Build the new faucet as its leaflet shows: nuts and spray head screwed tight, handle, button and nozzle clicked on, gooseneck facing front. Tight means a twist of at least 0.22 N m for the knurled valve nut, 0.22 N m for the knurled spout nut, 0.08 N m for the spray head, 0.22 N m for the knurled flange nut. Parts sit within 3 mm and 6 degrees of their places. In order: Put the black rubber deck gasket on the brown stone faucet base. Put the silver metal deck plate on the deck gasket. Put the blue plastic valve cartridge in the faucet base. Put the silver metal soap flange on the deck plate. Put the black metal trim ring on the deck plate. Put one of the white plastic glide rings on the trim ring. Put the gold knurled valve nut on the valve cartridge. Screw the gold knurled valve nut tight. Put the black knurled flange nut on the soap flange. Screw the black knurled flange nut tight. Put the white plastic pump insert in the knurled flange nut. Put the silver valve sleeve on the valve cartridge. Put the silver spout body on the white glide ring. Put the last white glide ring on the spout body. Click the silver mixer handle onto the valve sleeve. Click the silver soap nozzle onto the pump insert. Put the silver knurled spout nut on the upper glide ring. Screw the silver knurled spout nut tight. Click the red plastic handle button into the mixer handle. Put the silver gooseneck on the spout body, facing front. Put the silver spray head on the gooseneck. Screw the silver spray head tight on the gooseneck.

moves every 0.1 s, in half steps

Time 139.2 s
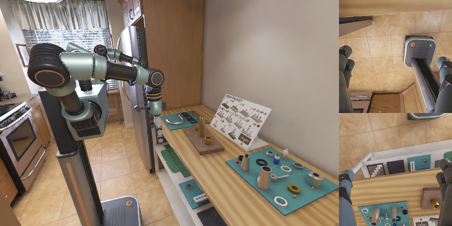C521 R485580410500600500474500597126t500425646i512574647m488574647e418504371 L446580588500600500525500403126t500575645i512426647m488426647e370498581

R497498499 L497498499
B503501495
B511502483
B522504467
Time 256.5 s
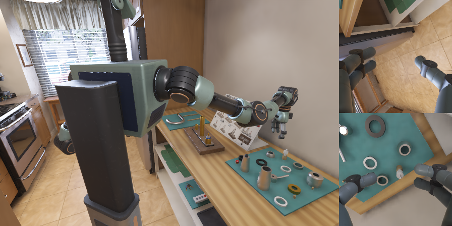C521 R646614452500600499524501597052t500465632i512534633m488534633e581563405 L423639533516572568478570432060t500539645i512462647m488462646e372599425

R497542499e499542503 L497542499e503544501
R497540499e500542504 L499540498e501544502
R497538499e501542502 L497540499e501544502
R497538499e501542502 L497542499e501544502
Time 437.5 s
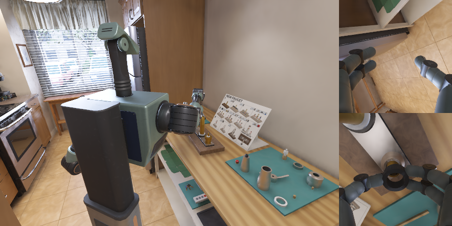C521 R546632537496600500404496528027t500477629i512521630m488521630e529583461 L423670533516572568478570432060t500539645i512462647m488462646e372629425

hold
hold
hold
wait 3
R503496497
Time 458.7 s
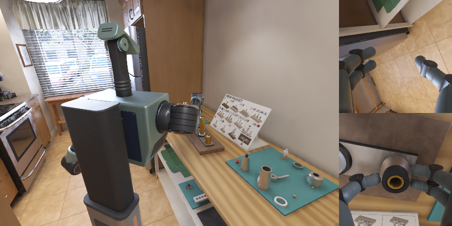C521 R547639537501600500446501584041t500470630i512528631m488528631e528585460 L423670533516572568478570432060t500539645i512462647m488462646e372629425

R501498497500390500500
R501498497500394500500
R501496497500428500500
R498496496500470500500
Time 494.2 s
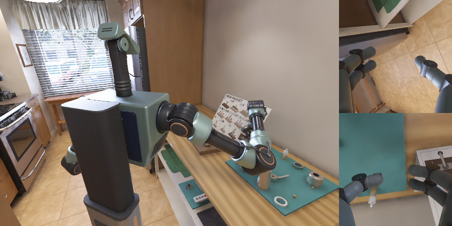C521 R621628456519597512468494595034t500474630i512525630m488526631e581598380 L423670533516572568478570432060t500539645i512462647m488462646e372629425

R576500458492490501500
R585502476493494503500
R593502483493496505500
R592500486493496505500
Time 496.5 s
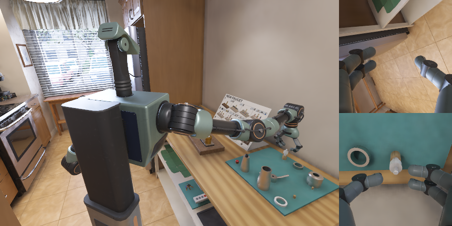C521 R662635450512599505461500592034t500474630i512525630m488526631e585582409 L423670533516572568478570432060t500539645i512462647m488462646e372629425

R499506498
R499510498500498500500
R498512501
R497516499499498498500
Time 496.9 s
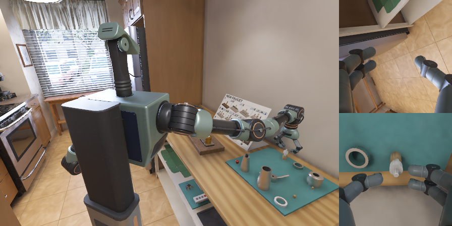C521 R662637450512599505461500592034t500474630i512525630m488526631e585582410 L423670533516572568478570432060t500539645i512462647m488462646e372629425

R497518499
R497518499
R497514499
R499512498
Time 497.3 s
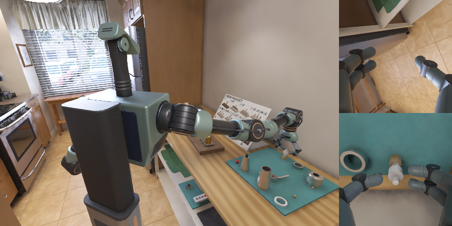C521 R662641450512599504460501592034t500474630i512525630m488526631e584583411 L423670533516572568478570432060t500539645i512462647m488462646e372629425

R497512497
R497506497
R498504496
R499500498
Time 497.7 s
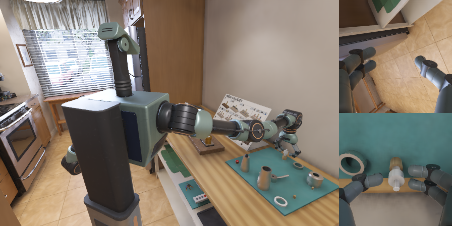C521 R662644450512599504460501592034t500474630i512525630m488526631e584583411 L423670533516572568478570432060t500539645i512462647m488462646e372629425

hold
hold
hold
Rt500505499i500495500m500494499
hold
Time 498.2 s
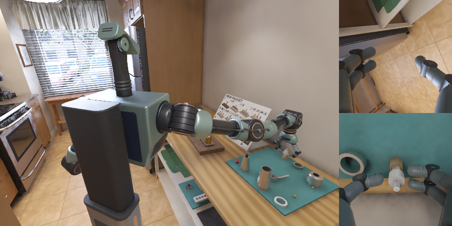C521 R662644450512599504460501592033t500475630i512524630m488525631e584583411 L423670533516572568478570432060t500539645i512462647m488462646e372629425

Ri500495500
Rt500503500i500495500m500495500
Ri500495500m500495500
Rt500502500i500495500m500495500
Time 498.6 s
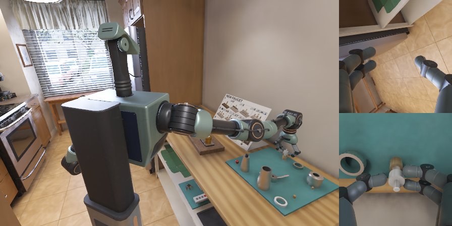C521 R662644450512599504460501592021t500480629i512517630m488517630e584583411 L423670533516572568478570432060t500539645i512462647m488462646e372629425

Rt500503500i500495500m500495500
Rt500504500i500495500m500495500
Rt500504500i500495500m500495500
Rt500500499i500499500m500499500
Rt500501498i500499499m500499499
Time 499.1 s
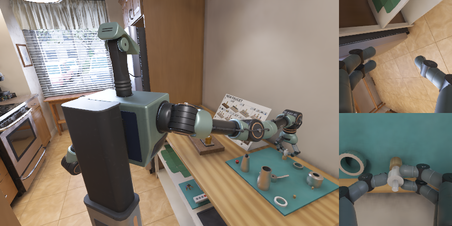C521 R662644450512599504460501592015t500482630i512513631m488513631e584583411 L423670533516572568478570432060t500539645i512462647m488462646e372629425

Rt500504497i500497498m500497498
hold
Rt500505498i500496498m500496498
hold
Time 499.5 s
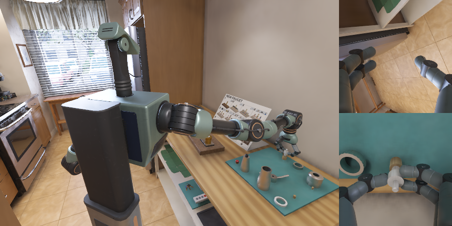C521 R662644450512599504460501592014t500482629i512513630m488513631e584583411 L423670533516572568478570432060t500539645i512462647m488462646e372629425

hold
R497494497
R497490497
R497486497
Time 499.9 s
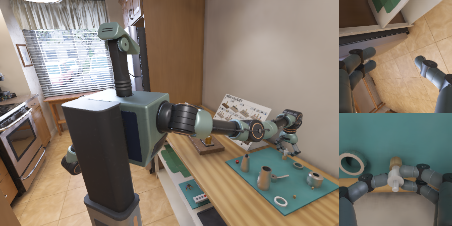C521 R662643450512599504460501592014t500482629i512513630m488513631e584583411 L423670533516572568478570432060t500539645i512462647m488462646e372629425

R497482499
R497482499
R497482499
R497482499
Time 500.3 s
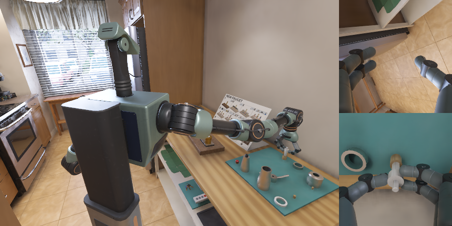C521 R662640450512599504460501592014t500482629i512513630m488513631e584582410 L423670533516572568478570432060t500539645i512462647m488462646e372629425

R497482499
R497482499
R496482500
R496482500
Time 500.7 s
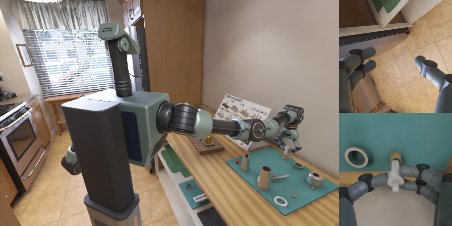C521 R662637450512599504460501592014t500482629i512513630m488513631e585582410 L423670533516572568478570432060t500539645i512462647m488462646e372629425

R497484499
R497484499
R497486497
R497490497
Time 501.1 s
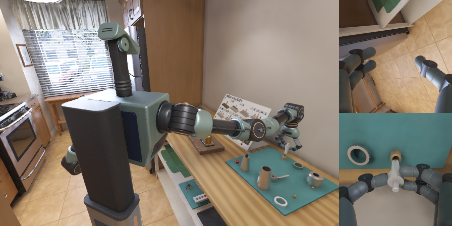C521 R662635450512599504460501592014t500482629i512513630m488513631e585582410 L423670533516572568478570432060t500539645i512462647m488462646e372629425

R497492499
hold
hold
hold
R482484494502500499500
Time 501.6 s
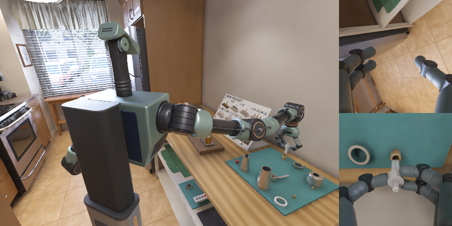C521 R662634450512599504460501592014t500482629i512513630m488513631e585581410 L423670533516572568478570432060t500539645i512462647m488462646e372629425

R464472491503500497500
R445464488505500496500
R433464491505500496500
R422472500505500496500
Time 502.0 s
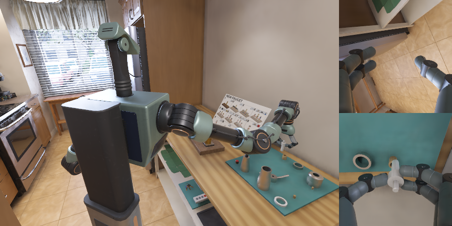C521 R653628449515599507460500592014t500482629i512513630m488513631e585590396 L423670533516572568478570432060t500539645i512462647m488462646e372629425

R412486512505500496500
R408494518506500498500
R408494518506500498500t500504499i500496498m500495497
R408494518506500498500
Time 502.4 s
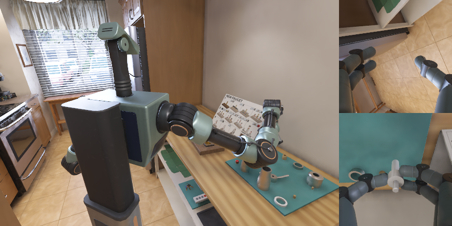C521 R637626451519598509460499592014t500482629i512513630m488513631e583594382 L423670533516572568478570432060t500539645i512462647m488462646e372629425

R408494518506500498500
R416496533508500499500
R429498553509502501500
R441498568508502503500
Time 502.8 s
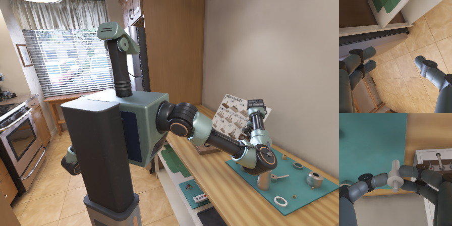C521 R620626457521597514460495592013t500482629i512513630m488513630e580599382 L423670532516572568478570432060t500539645i512462647m488462646e372629425

R446496574509502505500
R450494573510502504500
R449494571510502504500
R451492570510502502500
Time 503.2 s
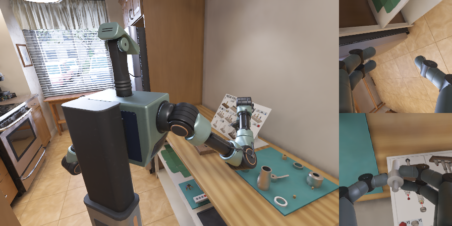C521 R608625475518596521463487592013t500482629i512512630m488513630e572608399 L423670533516572568478570432060t500539645i512462647m488462646e372629425

R451494570510500502500
R453494574510500502500
R451492576506502504500
R454486577502502504500
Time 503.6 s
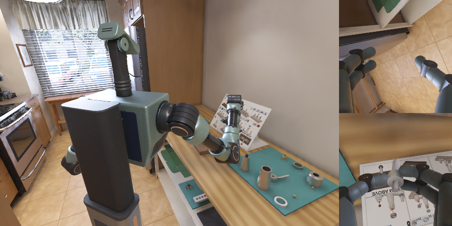C521 R598624491516595526464481591013t500482629i512512630m488513630e562612415 L423670533516572568478570432060t500539645i512462647m488462646e372629425

R453480580498500505500
R453478580495500504500
R455480579495500504500
R457480578495500504500
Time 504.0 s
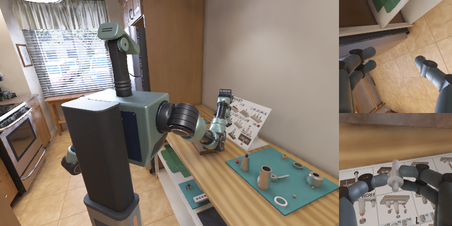C521 R588621508512597523465482592013t500482629i512512630m488513630e552607434 L423670533516572568478570432060t500539645i512462647m488462646e372629425

R457478578495500504500
R452480572496498502500
R446486568496494502500
R437488563496490500500
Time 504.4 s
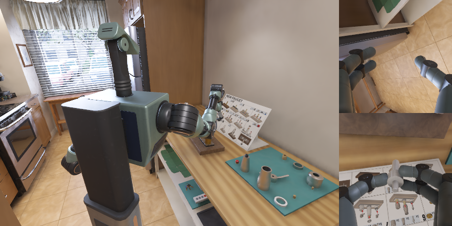C521 R580618522510597520464485592013t500482629i512512630m488513630e543597448 L423670533516572568478570432060t500539645i512462647m488462646e372629425

R431488559496488500500
R430490557495486498500
R432494554495486498500
R429498538492486497500
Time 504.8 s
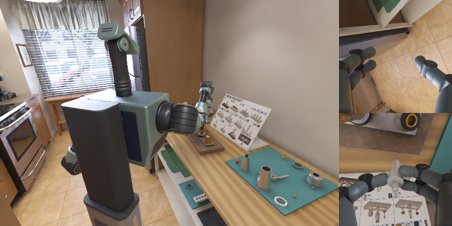C521 R564616537509598516454490588013t500482629i512512630m488513630e534588457 L423670533516572568478570432060t500539645i512462647m488462646e372629425

R423504517490484496500
R426512500489482494500
R442522490491486493500
R462526487494492496500
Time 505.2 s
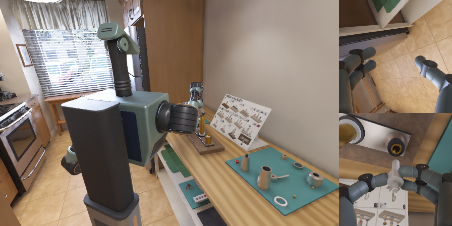C521 R551618539511599510445498584013t500482629i512512630m488513630e525587460 L423670533516572568478570432060t500539645i512462647m488462646e372629425

R481528491
R496520495
R501508497500500500500
hold
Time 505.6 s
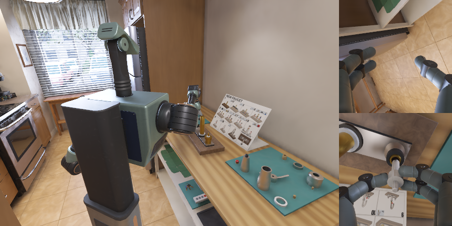C521 R547623538512599508443500582013t500482629i512512630m488513630e522590459 L423670533516572568478570432060t500539645i512462647m488462646e372629425

hold
hold
Ri500498499
R502498495
R504498494
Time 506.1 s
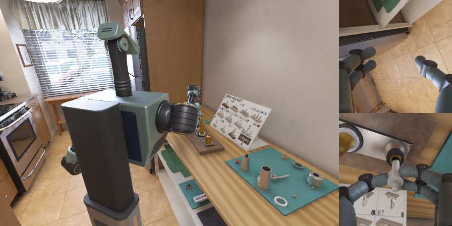C521 R548623537512599508443500582013t500482629i512512630m488513630e522590459 L423670533516572568478570432060t500539645i512462647m488462646e372629425

hold
hold
hold
R499500498499500498500
R497504499497500497500
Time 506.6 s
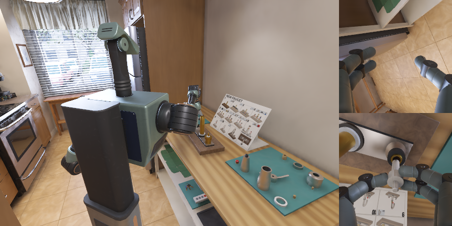C521 R548623537512599508443500582013t500482629i512512630m488513630e522590459 L423670533516572568478570432060t500539645i512462647m488462646e372629425

R498504501
R498504501497500499500
hold
hold
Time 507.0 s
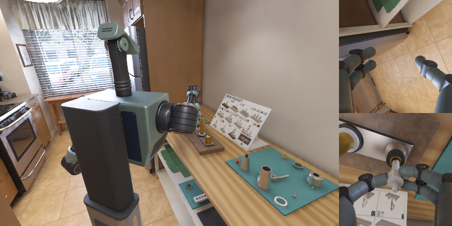C521 R547625538514599506443503582013t500482629i512512630m488513630e522589460 L423670533516572568478570432060t500539645i512462647m488462646e372629425

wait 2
R498502496
R498504496
R499506498
R501506497
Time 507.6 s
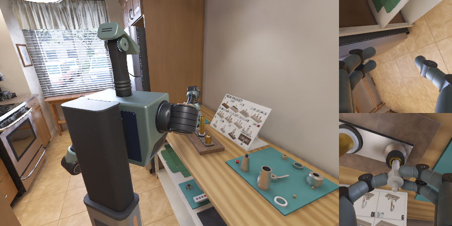C521 R547626538514599506443503582013t500482629i512512630m488513630e522589459 L423670533516572568478570432060t500539645i512462647m488462646e372629425

R501506497
R500508496
R500508496
R501508497
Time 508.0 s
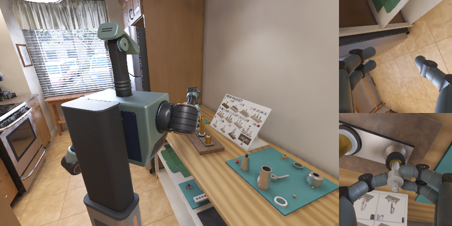C521 R547628538513599506443503582013t500482629i512512630m488513630e522590459 L423670533516572568478570432060t500539645i512462647m488462646e372629425

R501506497
R501506497
R499506498
R499508498
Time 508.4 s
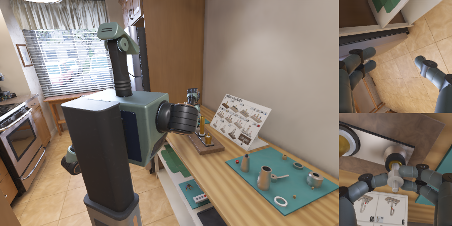C521 R547629538514599506443503582013t500482629i512512630m488513630e522590459 L423670533516572568478570432060t500539645i512462647m488462646e372629425

R499508498
R499506498
R499506498
R499508498
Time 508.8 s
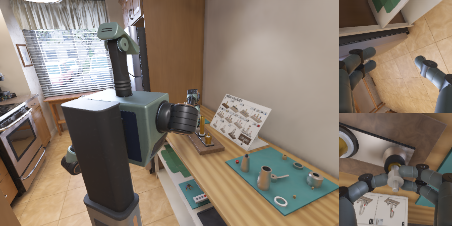C521 R547631538514599506443503582013t500482629i512512630m488513630e522591459 L423670533516572568478570432060t500539645i512462647m488462646e372629425

R498508496
R501508497
R501506497
R501506497
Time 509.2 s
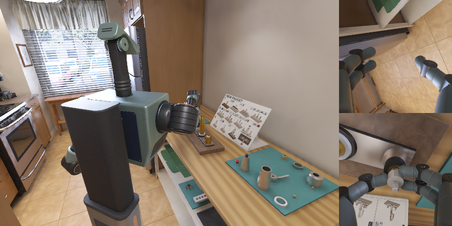C521 R547633538514599506443503582013t500482629i512512630m488513630e522591458 L423670533516572568478570432060t500539645i512462647m488462646e372629425

R499506498
R498506496
R498506496
R498506496
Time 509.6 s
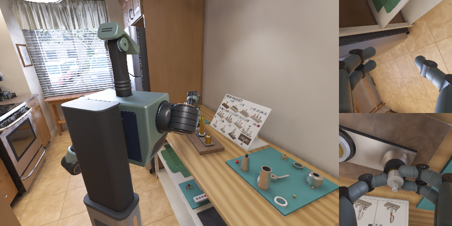C521 R547635538514599506443503582013t500482629i512512630m488513630e522592458 L423670533516572568478570432060t500539645i512462647m488462646e372629425

R498506496
R499498498
Ri500498501
hold
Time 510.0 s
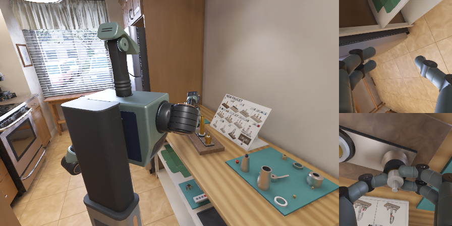C521 R547635538513599506443503582013t500482629i512512630m488513630e522592458 L423670533516572568478570432060t500539645i512462647m488462646e372629425

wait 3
Ri500499500
R500498496t500502499m500498499
Rt500499500i500501500m500501500
Rt500498500i500502500m500502500
